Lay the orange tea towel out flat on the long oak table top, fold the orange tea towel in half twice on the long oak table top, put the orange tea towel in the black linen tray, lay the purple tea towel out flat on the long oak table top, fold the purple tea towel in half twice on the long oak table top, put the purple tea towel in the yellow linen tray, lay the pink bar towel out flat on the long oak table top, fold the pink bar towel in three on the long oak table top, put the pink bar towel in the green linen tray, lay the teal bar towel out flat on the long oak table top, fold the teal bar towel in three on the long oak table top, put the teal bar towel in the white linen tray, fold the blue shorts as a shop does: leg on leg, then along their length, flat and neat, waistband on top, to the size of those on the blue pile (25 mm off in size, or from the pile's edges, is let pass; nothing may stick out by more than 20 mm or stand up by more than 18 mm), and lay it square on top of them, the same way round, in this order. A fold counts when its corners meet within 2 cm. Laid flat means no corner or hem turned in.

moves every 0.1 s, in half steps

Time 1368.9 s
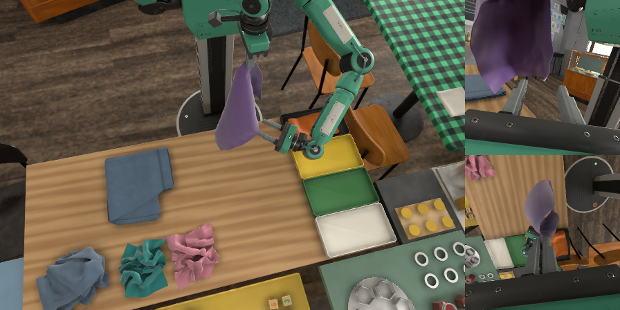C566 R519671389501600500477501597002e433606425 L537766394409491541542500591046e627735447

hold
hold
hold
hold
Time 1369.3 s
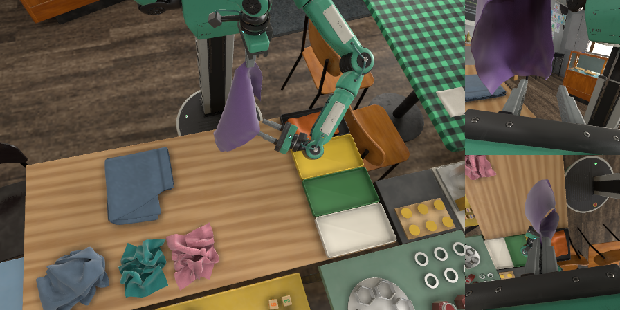C566 R519671389501600500477501597002e433606425 L537766394409491541542500591046e627735447

hold
hold
hold
hold
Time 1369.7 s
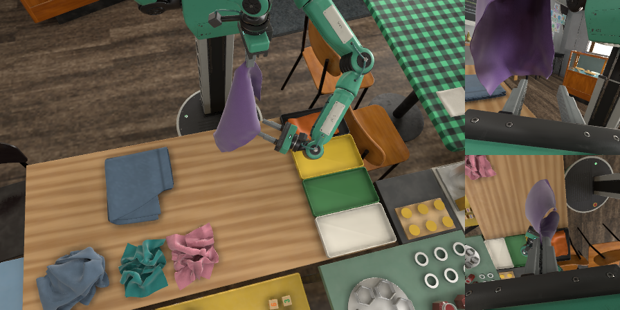C566 R519671389501600500477501597002e433606425 L537766394409491541542500591046e627735447

hold
hold
hold
hold
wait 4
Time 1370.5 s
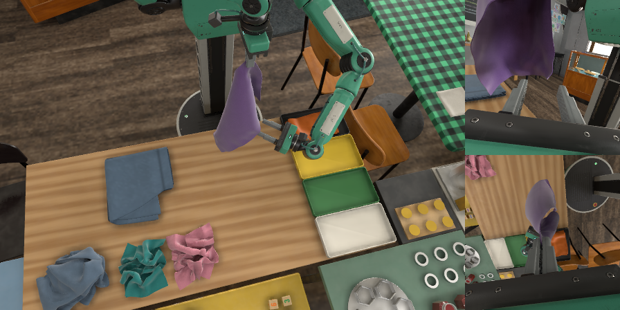C566 R519671389501600500477501597002e433606425 L537766394409491541542500591046e627735447

hold
hold
hold
hold
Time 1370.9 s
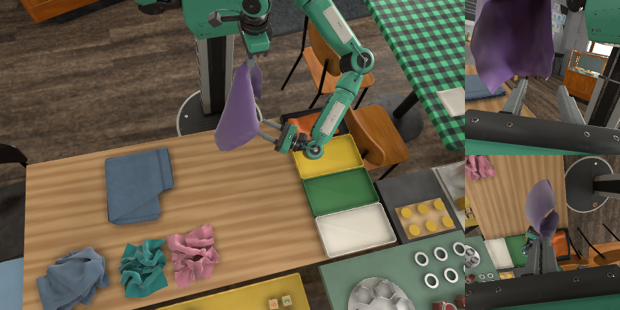C566 R519671389501600500477501597002e433606425 L537766394409491541542500591046e627735447

hold
hold
hold
hold
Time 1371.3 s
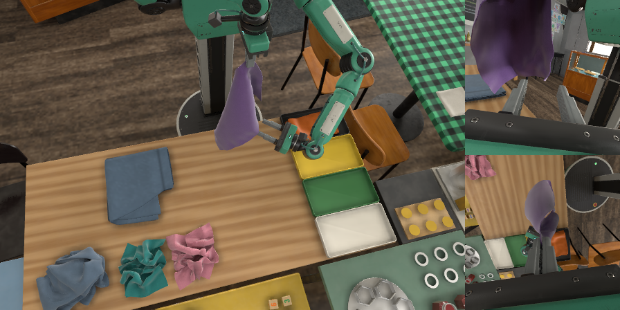C566 R519671389501600500477501597002e433606425 L537766394409491541542500591046e627735447

hold
hold
hold
hold
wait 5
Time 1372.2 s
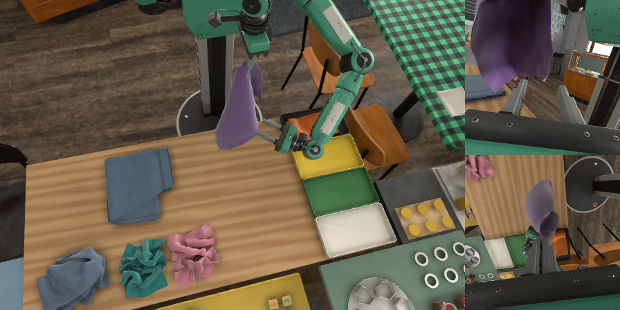C566 R519671389501600500477501597002e433606425 L537766394409491541542500591046e627735447

hold
hold
hold
hold
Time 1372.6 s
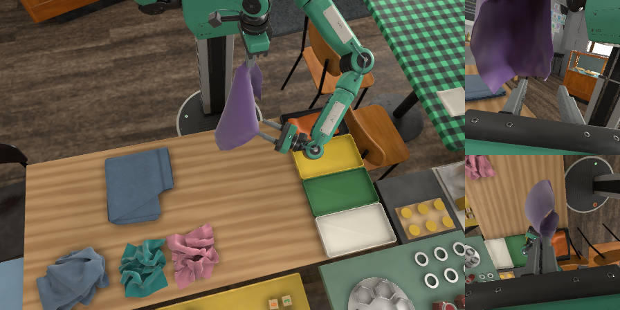C566 R519671389501600500477501597002e433606425 L537766394409491541542500591046e627735447

hold
hold
hold
hold
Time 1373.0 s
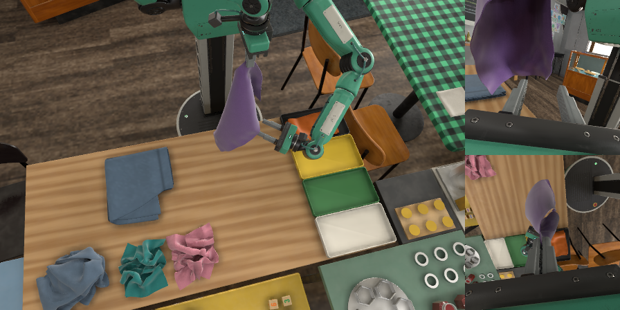C566 R519671389501600500477501597002e433606425 L537766394409491541542500591046e627735447

hold
hold
hold
hold
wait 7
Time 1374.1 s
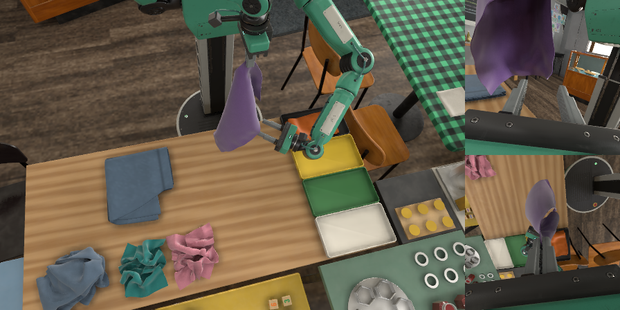C566 R519671389501600500477501597002e433606425 L537766394409491541542500591046e627735447

hold
hold
hold
hold
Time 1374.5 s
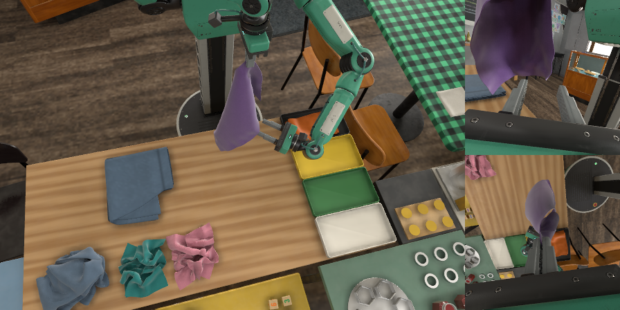C566 R519671389501600500477501597002e433606425 L537766394409491541542500591046e627735447

hold
hold
hold
hold
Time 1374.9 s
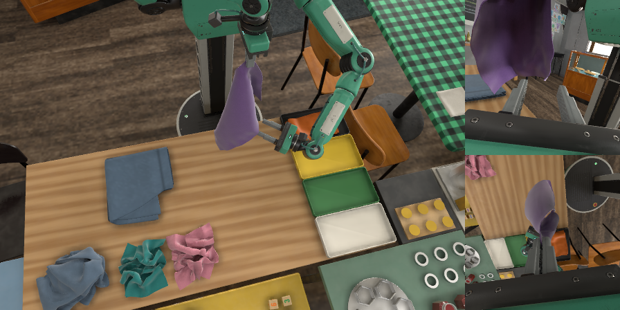C566 R519671389501600500477501597002e433606425 L537766394409491541542500591046e627735447

hold
hold
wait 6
L491496509
L483496514
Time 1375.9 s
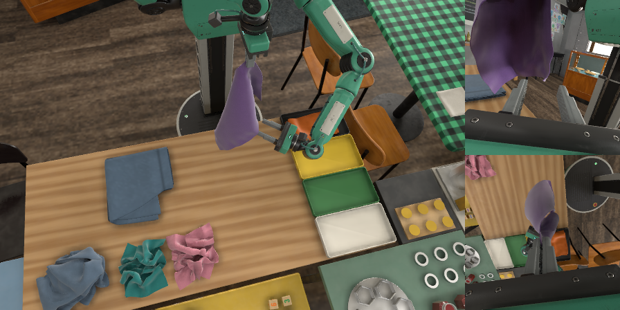C566 R519671389501600500477501597002e433606425 L536766394409491541542500591046e628735447

L478496516
L478498516
L478498516
L479496514
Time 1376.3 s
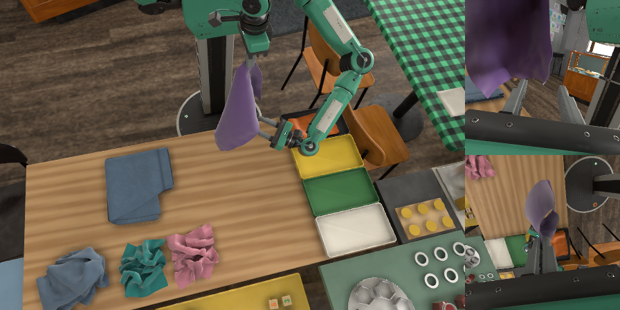C566 R519671389501600500477501597002e433606425 L532766397409491542542500591046e628736448

L477494514
L474494516
L475496514
L475496512
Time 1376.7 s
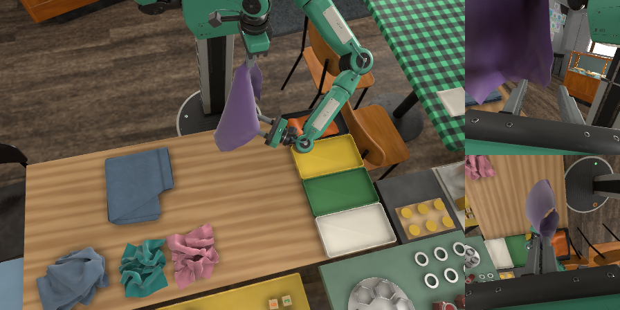C566 R519671389501600500477501597002e433606425 L527765400409491542542500591046e627737448

L475498512
L477498512
L485498509
hold
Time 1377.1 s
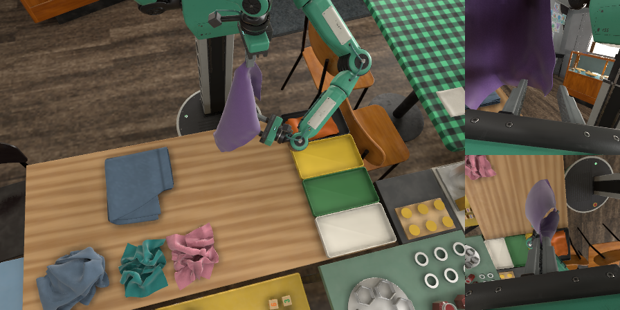C566 R519671389501600500477501597002e433606425 L523765402409491542542500591046e626738448

hold
hold
L498498502500500500497
L498498502500500500508
L498498502500500500497
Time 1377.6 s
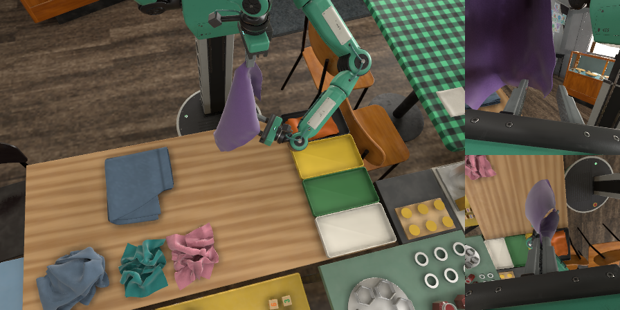C566 R519671389501600500477501597002e433606425 L523765402409491542542500591043e626738448

hold
L500498502498500500497
hold
L500498502500500500497
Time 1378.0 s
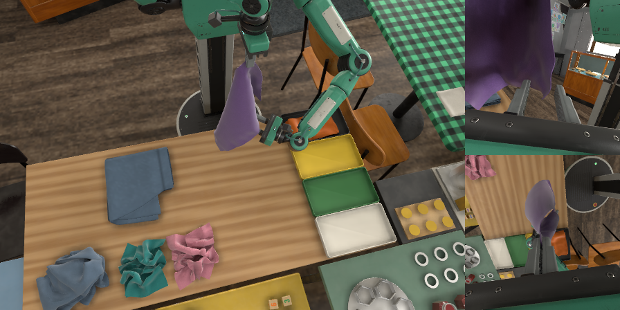C566 R519671389501600500477501597002e433606425 L523765402409491542542501591035e626738448

hold
L498498502500500500497
hold
L498498502500500500497
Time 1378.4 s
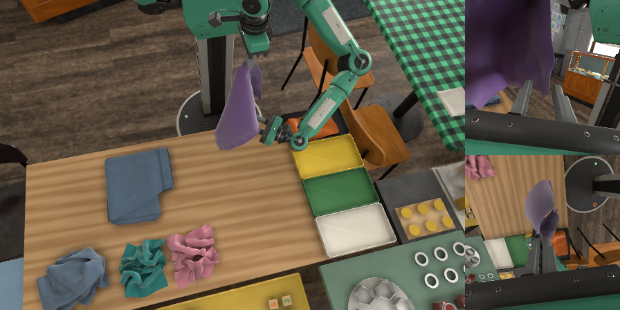C566 R519671389501600500477501597002e433606425 L523765402410491542542500591029e626738448

hold
L498500502500500500497
hold
L500498504500500500497
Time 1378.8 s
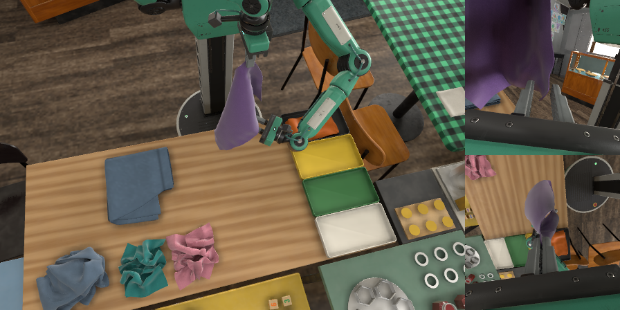C566 R519671389501600500477501597002e433606425 L523765402410491542542500591023e626738448

hold
L498498502500500500497
hold
L498498502500500500497
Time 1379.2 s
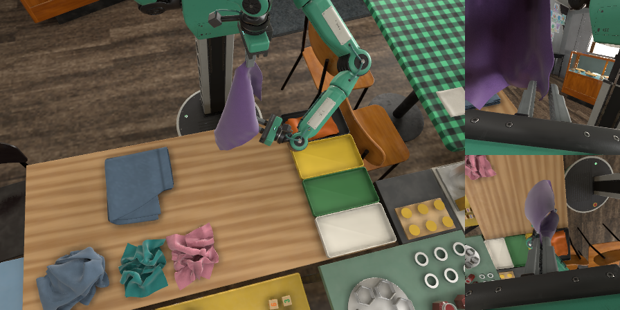C566 R519671389501600500477501597002e433606425 L523765402410491542542500591017e626738448

hold
L500498502500500500497
hold
L498500502500500500497
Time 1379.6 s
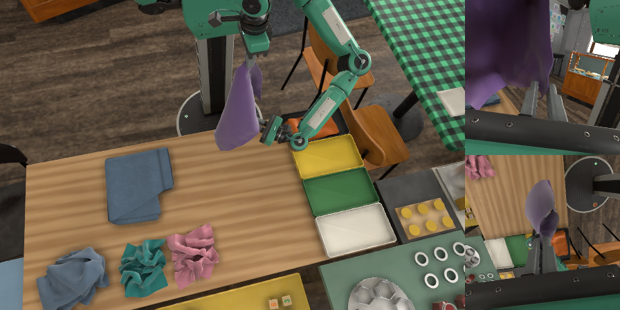C566 R519671389501600500477501597002e433606425 L523765402410491542542500591011e626738448

L498500502
L498498502498500500497
hold
L500498502500500498497
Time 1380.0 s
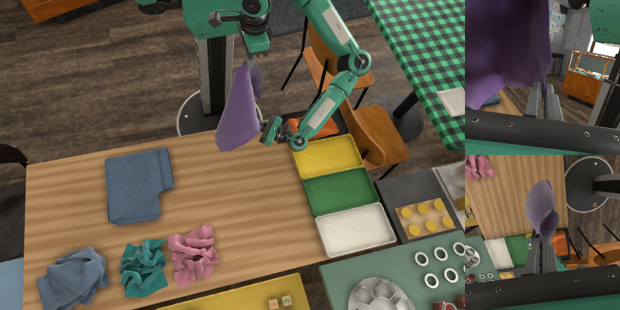C566 R519671389501600500477501597002e433606425 L523765402410491542542501591002e626738448

hold
L498498502500500500500
hold
hold
L500498502500500500508
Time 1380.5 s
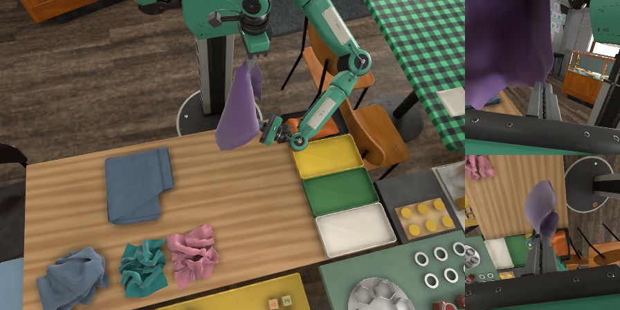C566 R519671389501600500477501597002e433606425 L523765402410491542542500591002e626738448

Le501494494
hold
hold
L498498502
hold
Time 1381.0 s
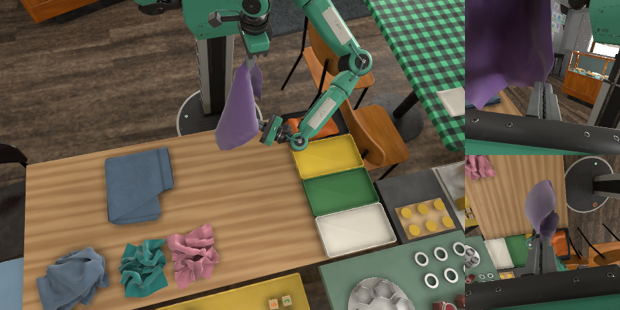C566 R519671389501600500477501597002e433606425 L523765402410491542542500591002e627737448

hold
hold
hold
L498498502500500500504
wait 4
R490506501 L514488505495492491500
R482514500500498500500 L528478505488484483500
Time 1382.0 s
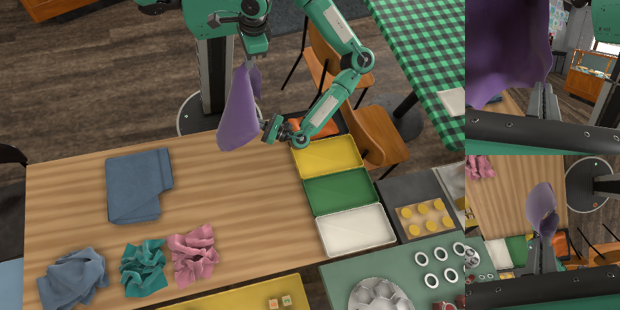C566 R518673388501600500477500597002e432606425 L525763402408496538538501592002e629736449

R480518500 L536472506486480481500
R480516498500498500500 L536472506486480481500
R480516496500498500500 L534474503486482481500
R480516496500498500500 L534474501486482481500
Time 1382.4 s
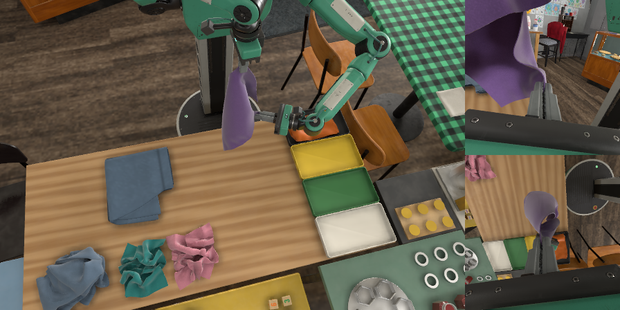C566 R514676387500600500475500597002e429607423 L533758402404513524525507597002e641726457

R478518498500496500500 L536474502488482481500
R478516500 L538472500488482483500
R478516500500498500500 L538472502486482483500e536448540
R480518500500498500500 L538472502486480481500
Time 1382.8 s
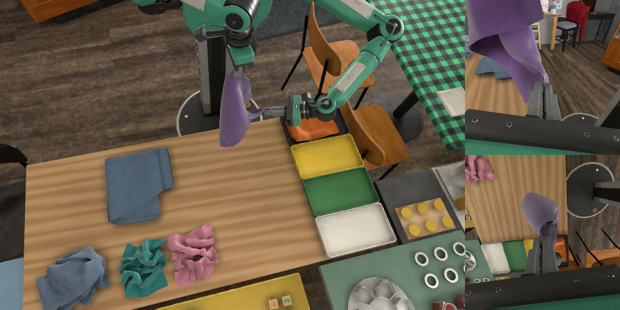C566 R510680387500600500473500596002e425608422 L541752402404528509513514598002e650715466

R480518498500496500500 L536472504486480481500
R478518496 L536474504486482481500
R478516496500498500500 L538472502486482481500
R480516498500498500500 L538474502488482481500
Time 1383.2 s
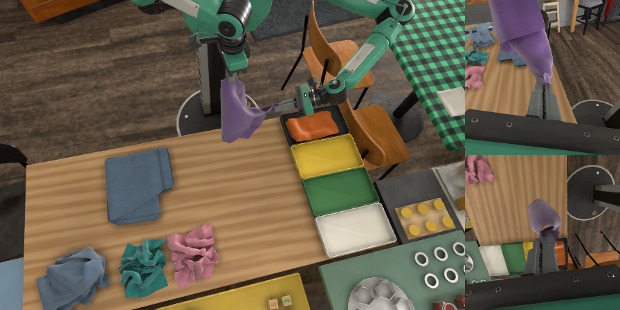C566 R506685386500600500471500596002e422610421 L550747402409541492502523597002e656705476

R480516498498496500500 L538474504488482481500
R480518498e483520484 L534470501488482481500
R478526496500496500500e477532472 L524460500498484478500
R477534494500494500500e479530470 L514448499510486477500
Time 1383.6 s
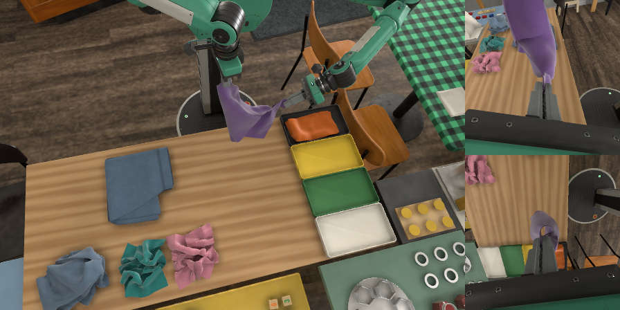C566 R502690385500600499467501595002e417614418 L557739402419554479493527596002e660696485

R477538494500492500500e484522478 L510444497516488476500
R476538496500492500500e487518485 L512444497518490476500
R478536498500492500500e489516487 L514444499518490476500
R478536500500492500500 L514446499516488476500
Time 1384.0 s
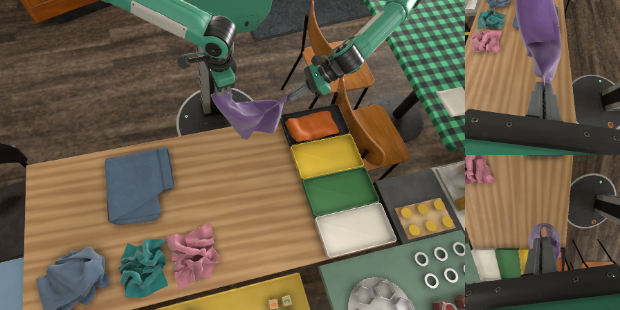C566 R498698383500600500462500592002e414618415 L560728401431570481489516598002e659684482

R480536500500492500500 L516446500516488476500
R478536500500492500500 L516446500516488476500e486446477
R478536498500492500500 L514444497516488477500e484444474
R478538498500492500500 L514444497516488477500e481446472
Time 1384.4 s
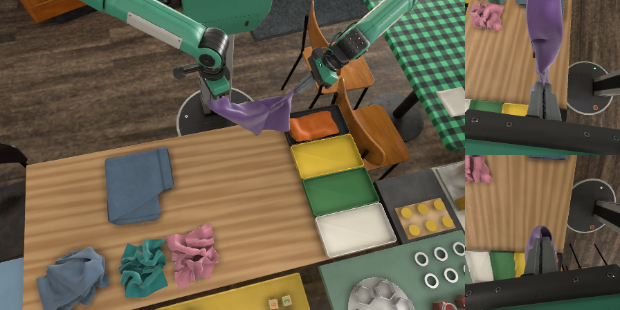C566 R494706383500600500456500590002e411621413 L564716401446583485482507598002e657673478

R480538498500492500500e482534478 L514444499516490476500
R480538498498492500500e477546472 L512442499516490476500
R488540499498490500500 L490442495512494477500
R500544502500490500500 L469444493508498481500
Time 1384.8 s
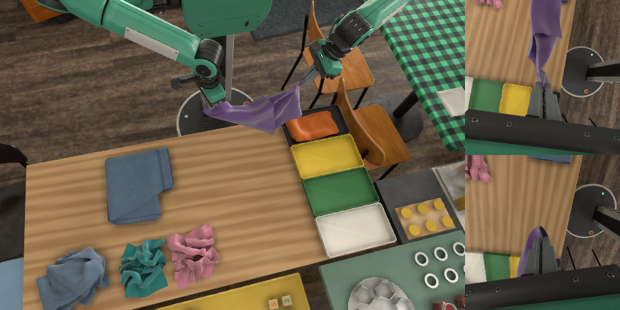C566 R491715382500600499450501587002e407628408 L564704400462592491477500597002e651661472

R506544503500490500500 L458446494504500480500
R508544505500488500500 L458444494504500480500
R508542505500488500500 L460444494504498482500e446440454
R506542505500488500500 L460444494504500482500e444440458
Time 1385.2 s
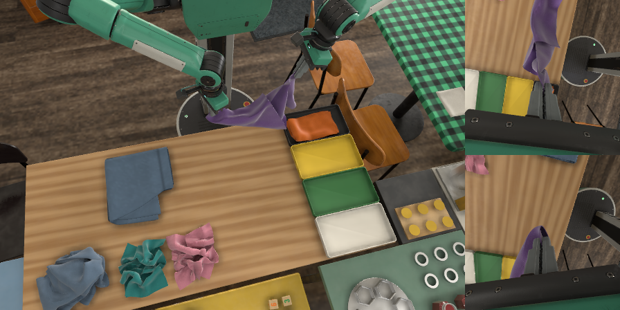C566 R493725382500600500443500582002e410631404 L556693398475597494476500597002e641649462

R506544505500488498500e509536471 L460444494504500480500
R506546505498488498500e501550466 L461446492504500480500
R506546503498488500500e507544471 L459446492506500482500
R506546503500488500500e514530475 L459444492506500482500
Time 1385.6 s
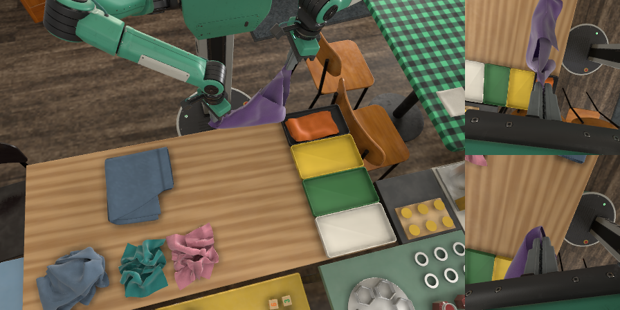C566 R494736382500600500436500577002e411639398 L547681395489599498477500597002e628637455

R508544505500488500500 L461442492504500480500
R507540507500490500500 L462446494502500482500
R505524507 L476466498501500488500
R502508504500498500500
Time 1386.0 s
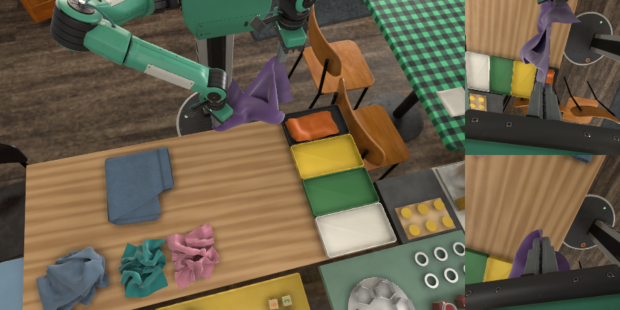C566 R496743383500600500432500573002e415643394 L540672394500600500477501597002e616628450

hold
hold
hold
hold
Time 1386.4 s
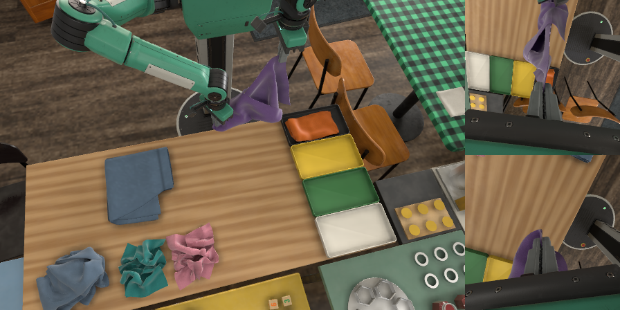C566 R496743383500600500432500573002e415643394 L541672394500600499477501597002e615628449

hold
R502498502
hold
R502500502
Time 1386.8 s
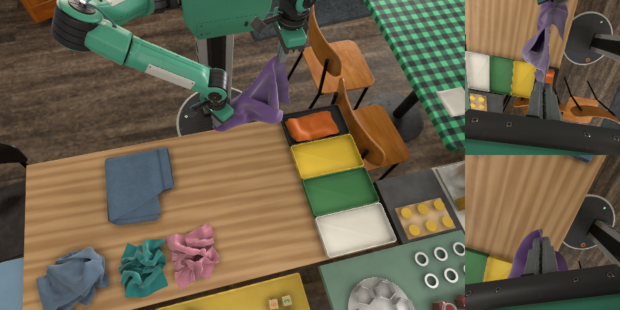C566 R496742383500600500432500573002e415643394 L541672394500600499477501597002e615628449

R500500502
hold
hold
hold
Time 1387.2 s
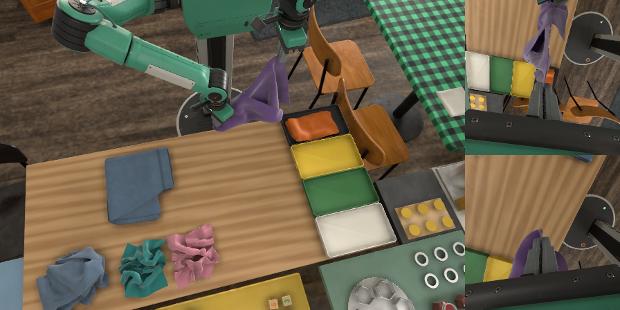C566 R496743383500600500432500573002e415643394 L541673394500600499477501597002e615628449

hold
R500498502500500500538
hold
hold
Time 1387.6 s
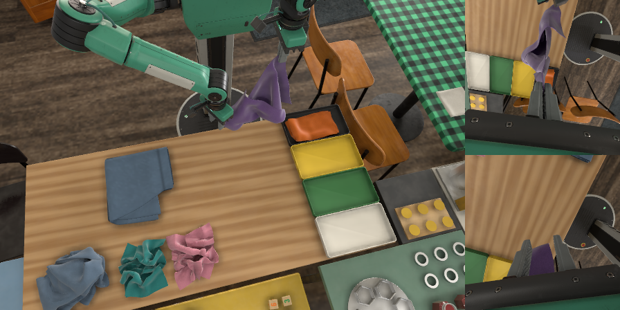C566 R496743383500600500432500573040e415643394 L541672394500600499477501597002e615628449

hold
hold
hold
hold
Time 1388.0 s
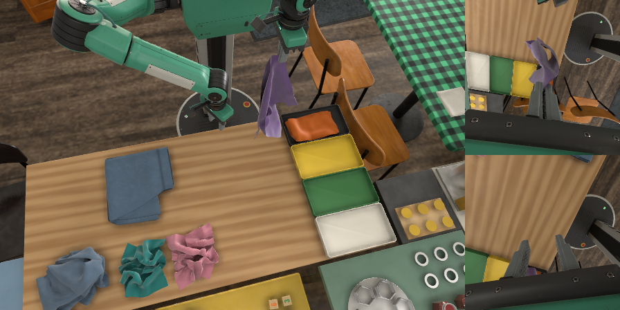C566 R496743383500600500432500573040e415643394 L541672394500600499477501597002e615628449

hold
hold
hold
hold
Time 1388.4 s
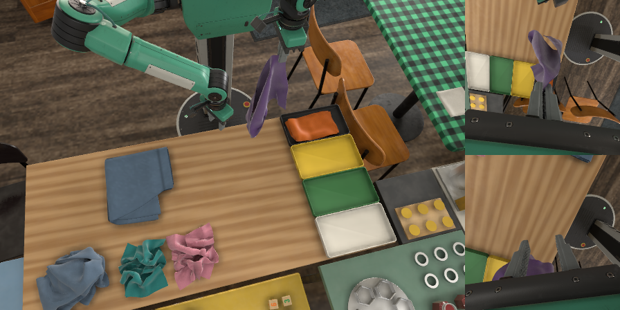C566 R496743383500600500432500573040e415643394 L541672394500600499477501597002e615628449

hold
R490500501498484500500
R480500498498470500500
R476498498500464500500
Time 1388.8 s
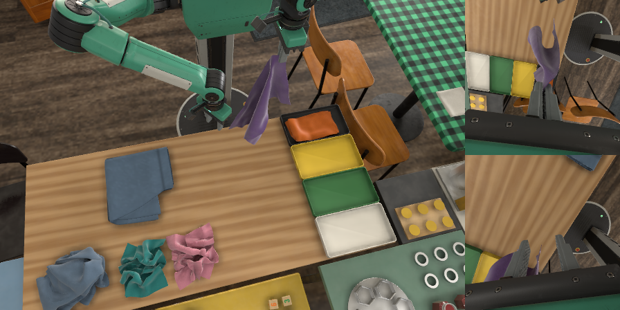C566 R493743382500600499422501563040e412644394 L541672394500600499477501597002e615628449

R478498498500464500500 L498498504
R478498498500464500500
R478498498500464500500
R476498498500464500500
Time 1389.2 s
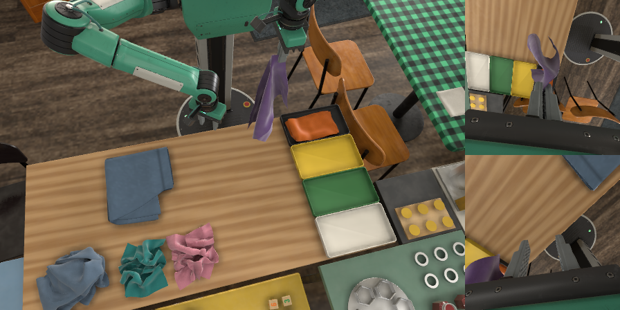C566 R489743381501600500408501539040e406647395 L541672394500600499477501597002e615628449

R476500498500464500500
R476498498500464500500
R478498498500464502500e481508506
R476498496500464502500e481506506
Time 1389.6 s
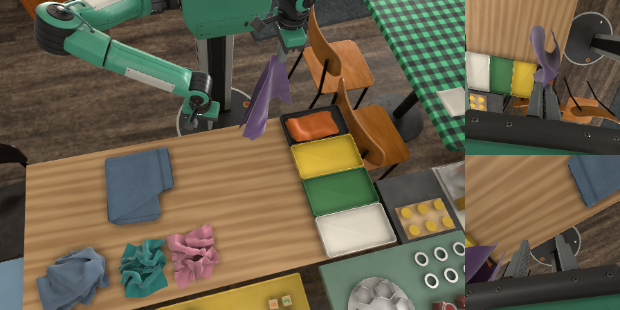C566 R483743380500600500401500513040e401649397 L541673394500600499477501597002e615628450

R476498496500464500500e479510506
R478498498500464500500
R478500498500464500500
R478498498498464500500
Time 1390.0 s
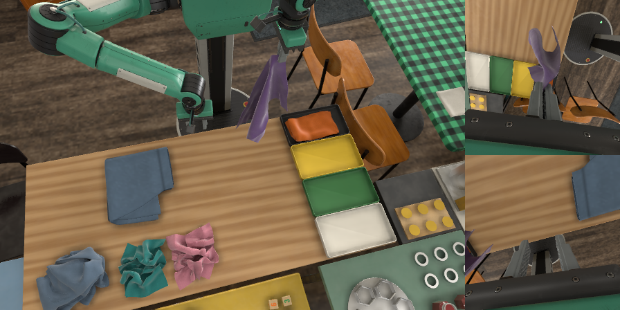C566 R478743379500600500401500486040e395651398 L541672394500600499477501597002e615628450

R478498498498464500500
R478498498500464500500
R480500498500466500500
R486506497497468494500
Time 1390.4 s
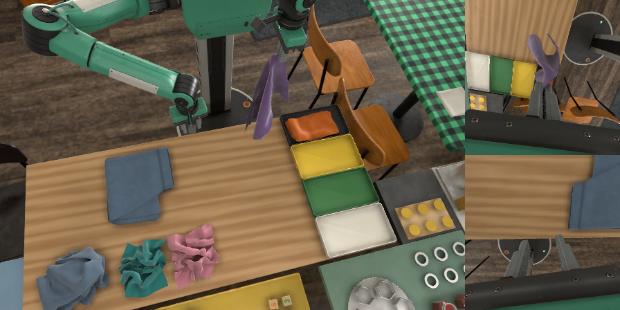C566 R474743378501600499408501460040e390654400 L541672394500600499477501597002e615628449

R494512497493468485500
R498514498492468481500e466524515
R498512500492468481500
R500512500492470483500
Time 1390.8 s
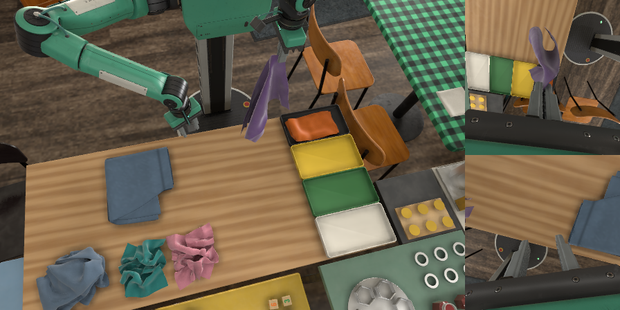C566 R473746377515599496421509439040e382659404 L541672394500600499477501597002e615628450

R500512500492470481500
R500512502494470481500
R500512502494470481500
R500512502492468481500
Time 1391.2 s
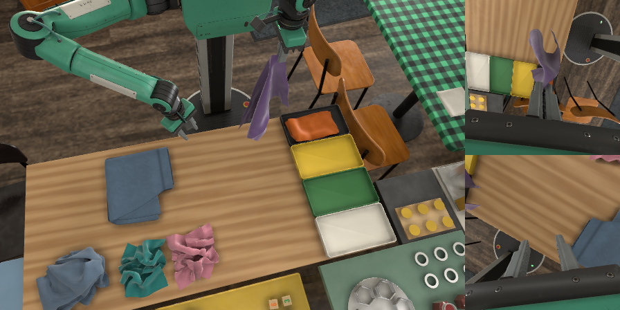C566 R473749377529596496439515422040e374667408 L541672394500600499477501597002e615628450

R500512502492468481500
R500512502492470483500
R500512502492470481500
R498512502494468481500
